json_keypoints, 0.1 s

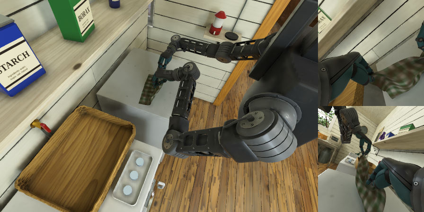R 562 -210 135, -14 58 -81, 9 82 57, 0, tips 5 53 119, 21 45 124, 5 65 126, -12 50 122. L 496 -10 201, 30 16 -94, -91 -24 -33, 0, tips 13 -41 124, 21 -48 125, 2 -50 126, -12 -47 122. Base. Camera 188 552 860, 26 -53 -80, -83 -54 9
{"right": {"points": [579.4, -278.6, 231.4, 561.3, -217.7, 129.1, 563.0, -201.4, 140.5], "thumb": [4.7, 52.9, 119.3], "index": [20.5, 45.1, 123.7], "middle": [5.2, 64.9, 126.0], "ring": [-12.5, 50.4, 121.5]}, "left": {"points": [459.9, -29.5, 314.0, 486.8, -12.8, 197.8, 505.1, -8.1, 204.5], "thumb": [13.1, -41.2, 123.9], "index": [20.7, -47.6, 124.7], "middle": [1.6, -49.9, 125.5], "ring": [-12.5, -47.4, 122.0]}, "base": [0.0, 0.0, 0.000]}

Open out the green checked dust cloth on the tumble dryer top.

{"right": {"points": [552.7, -284.2, 206.7, 531.1, -228.8, 102.0, 529.8, -212.2, 113.0], "thumb": [18.4, 75.6, 106.9], "index": [18.7, 28.6, 114.8], "middle": [4.9, 52.3, 120.8], "ring": [-12.2, 49.9, 121.4]}, "left": {"points": [421.3, -35.6, 273.2, 448.0, -19.9, 156.8, 466.2, -14.8, 163.4], "thumb": [19.4, -74.6, 106.1], "index": [18.5, -26.8, 113.4], "middle": [4.7, -38.9, 118.8], "ring": [-12.5, -47.3, 122.0]}, "base": [0.1, 0.0, 0.000]}
